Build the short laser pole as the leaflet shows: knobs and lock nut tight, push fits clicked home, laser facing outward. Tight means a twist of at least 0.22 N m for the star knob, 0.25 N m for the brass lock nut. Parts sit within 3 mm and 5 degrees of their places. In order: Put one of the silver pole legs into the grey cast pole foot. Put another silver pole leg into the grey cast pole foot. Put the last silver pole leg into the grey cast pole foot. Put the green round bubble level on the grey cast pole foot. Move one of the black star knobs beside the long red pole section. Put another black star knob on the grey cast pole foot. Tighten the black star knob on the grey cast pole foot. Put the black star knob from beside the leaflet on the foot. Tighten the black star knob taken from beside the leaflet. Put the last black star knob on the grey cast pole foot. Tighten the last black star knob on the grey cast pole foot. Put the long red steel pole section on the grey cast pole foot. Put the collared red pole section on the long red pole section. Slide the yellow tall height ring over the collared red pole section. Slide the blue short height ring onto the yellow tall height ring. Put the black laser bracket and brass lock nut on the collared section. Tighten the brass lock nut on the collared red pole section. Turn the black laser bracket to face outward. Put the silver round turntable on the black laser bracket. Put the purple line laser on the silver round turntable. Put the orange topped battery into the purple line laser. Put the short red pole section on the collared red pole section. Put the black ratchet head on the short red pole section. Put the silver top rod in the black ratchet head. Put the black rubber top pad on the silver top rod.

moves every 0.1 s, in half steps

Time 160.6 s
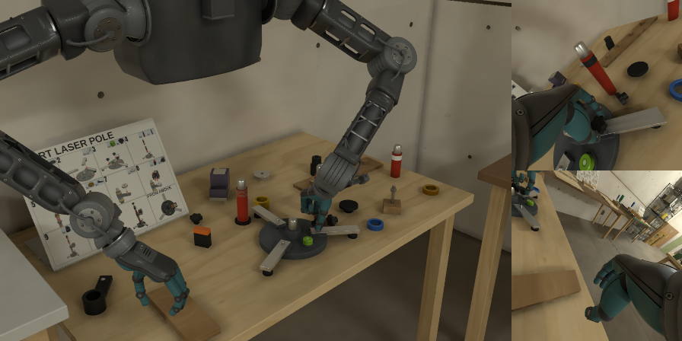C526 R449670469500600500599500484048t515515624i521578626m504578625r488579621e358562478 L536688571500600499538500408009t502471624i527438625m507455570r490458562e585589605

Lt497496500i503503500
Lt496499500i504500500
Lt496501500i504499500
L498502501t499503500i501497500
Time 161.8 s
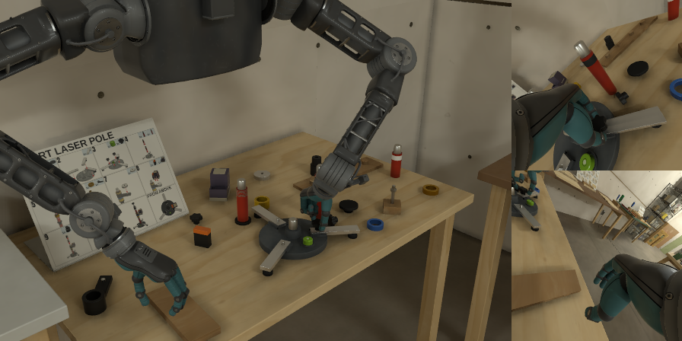C526 R449670469500600500599500484048t515515624i521578626m504578625r488579621e358562478 L536688571500600499538500408018t514477625i515433625m507455570r490458562e585589605

Li503513497
Lt497485497i504513496
Lt497484497i505513496
Lt497483497i505514496
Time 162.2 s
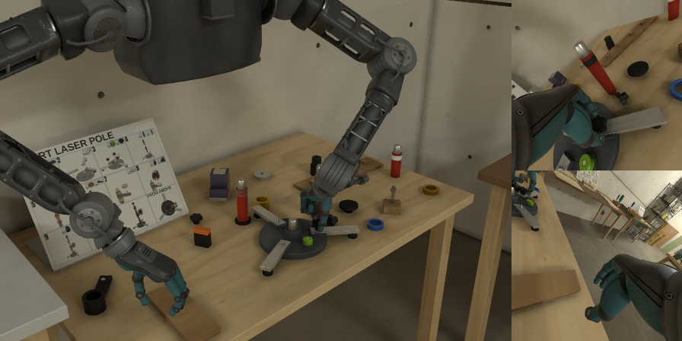C526 R449670469500600500599500484048t515515624i521578626m504578625r488579621e358562478 L536688571500600500538500408016t509476624i519434625m507455570r490458562e585589605

Lt497482498i504514497
Lt499482498i503515496
Lt501483498
Lt503484498i499514496
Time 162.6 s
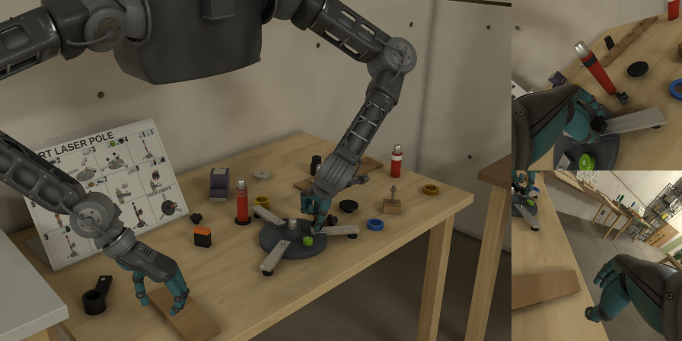C526 R449670469500600500599500484048t515515624i521578626m504578625r488579621e358562478 L536688571500600499538500408008t500470624i528438625m507455570r490458562e585589605

Lt497498500i503502500
Lt495501500i504499500
Lt497502500i503497500
Lt503505500i498494500
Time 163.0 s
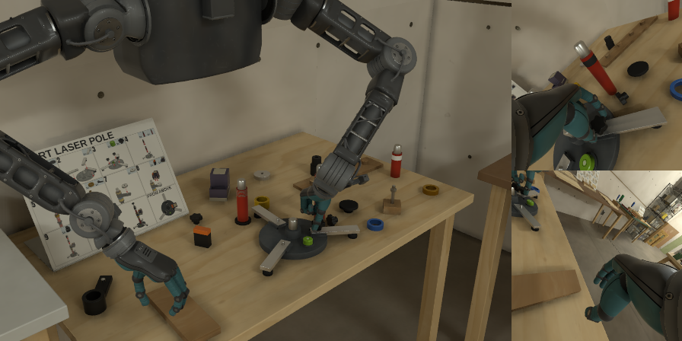C526 R449670469500600500599500484048t515515624i521578626m504578625r488579621e358562478 L536688571500600499538500408008t495470624i533438625m507455570r490458562e585589605

Lt510508500i490492500
Lt516509500i485492500
Lt514505500i486496500
Lt509498499i492503499
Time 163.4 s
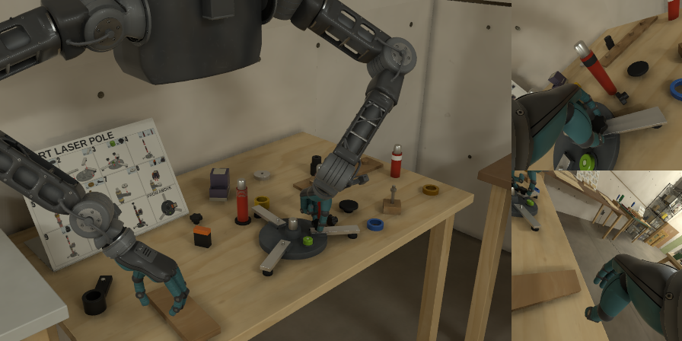C526 R449670469500600500599500484048t515515624i521578626m504578625r488579621e358562478 L536688571500600499538500408022t510479625i518429625m507455570r490458562e585589605

Lt505490498i498510498
Lt503485498i501514498
Lt500485498i502514498
Lt499485497i502513497
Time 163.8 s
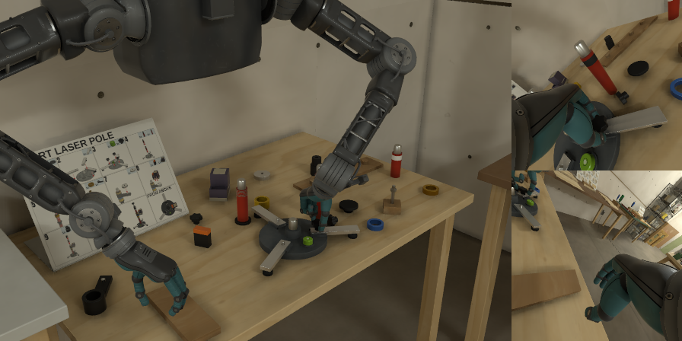C526 R449670469500600500599500484048t515515624i521578626m504578625r488579621e358562478 L536688571500600499538500408018t513477625i515433625m507455570r490458562e585589605

Lt498485497i503513496
Lt498484497i504513496
Lt498483497i505514496
Lt498482498i505514497
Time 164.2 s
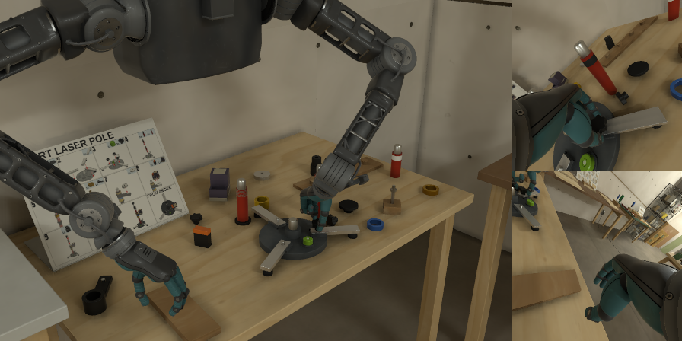C526 R449670469500600500599500484048t515515624i521578626m504578625r488579621e358562478 L536688571500600500538500408016t506476624i520434625m507455570r490458562e585589605

Lt499482498i504515496
Lt501484499i502515497
Lt503485499i500515497
Lt498499501i503504500
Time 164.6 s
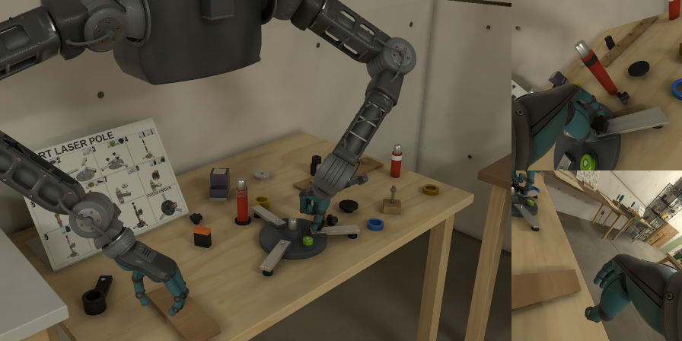C526 R448670469500600500599500484048t515515624i521578626m504578625r488579621e358562478 L536688571500600500538500408006t498467624i529438626m507455570r490458562e585589605

Lt498502500i504501499
Lt499503500i504499499
Lt502504500i500496499
Lt508508500i493493500
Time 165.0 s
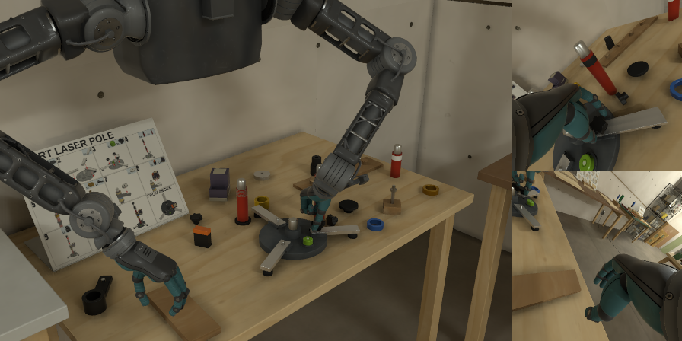C526 R449670469500600500599500484048t515515624i521578626m504578625r488579621e358562478 L536688571500600500538500408009t496470624i533437625m507455570r490458562e585589605

Lt514509500i486492500
Lt516507500i485494500
Lt511501500i489499500
Lt506493499i496507499
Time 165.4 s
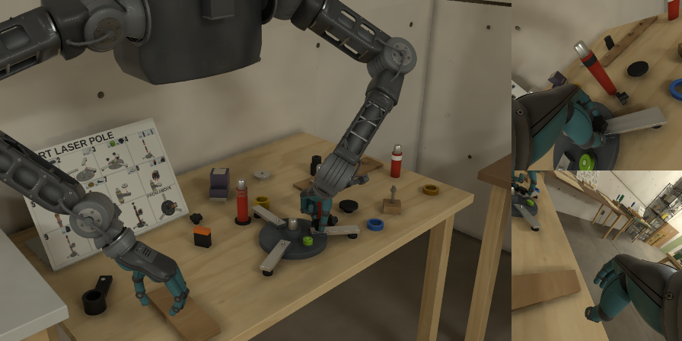C526 R449670469500600500599500484048t515515624i521578626m504578625r488579621e358562478 L536688571500600499538500408021t513479624i516429625m507455570r490458562e585589605

Lt503487498i500513498
Lt502485497i501514497
Lt499486498i502514497
Lt498486498i503514497
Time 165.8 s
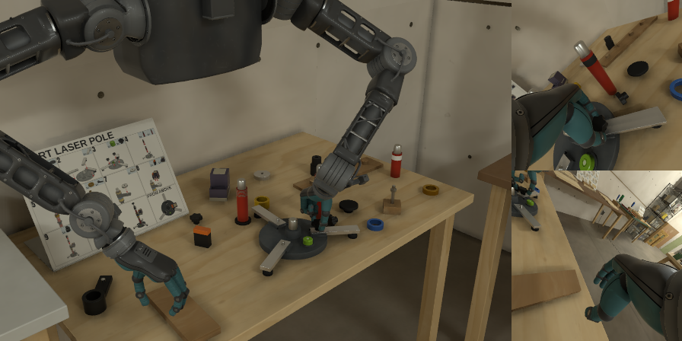C526 R449670469500600500599500484048t515515624i521578626m504578625r488579621e358562478 L536688571500600499538500408018t513476624i515432625m507455570r490458562e585589605

Lt497485497i504514496
Lt496484497i505514496
Lt496483497i505515496
Lt497482497i505516496
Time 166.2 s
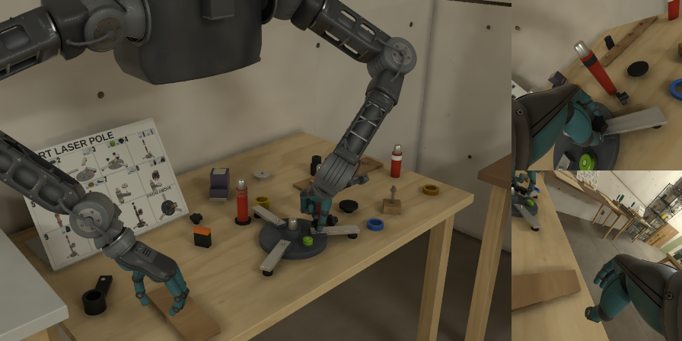C526 R449670469500600500599500484048t515515624i521578626m504578625r488579621e358562478 L536688571500600499538500408015t507474625i522434625m507455570r490458562e585589605

Lt499482498i503516496
Lt500483498i500516496
Lt502484498i497515496
Lt496498500i503502500
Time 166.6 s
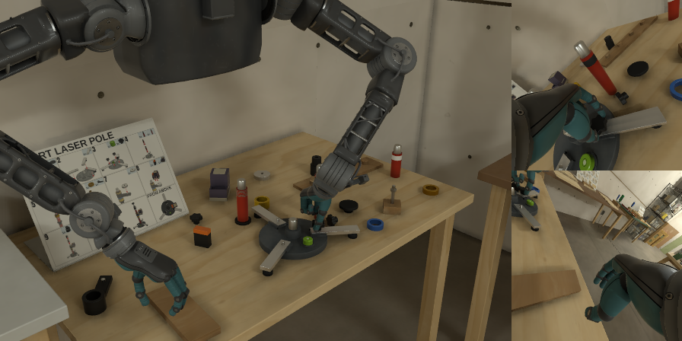C526 R449670469500600500599500484048t515515624i521578626m504578625r488579621e358562478 L536688571500600499538500408008t499469624i530438625m507455570r490458562e585589605

Lt495500500i504500500
L500502500t498502500i502498500
Lt504506500i496494500
Lt512509500i489492500
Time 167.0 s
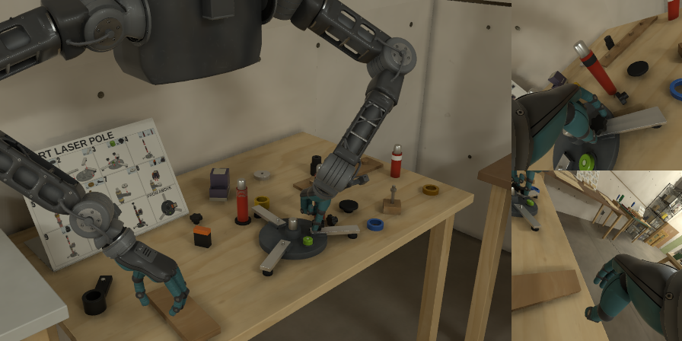C526 R449670469500600500599500484048t515515624i521578626m504578625r488579621e358562478 L536688571500600500538500408010t497471625i532436625m507455570r490458562e585589605

Lt516508500i484492500
Lt514504499i487497499
Lt508496499i493504499
Lt504489498i499511498
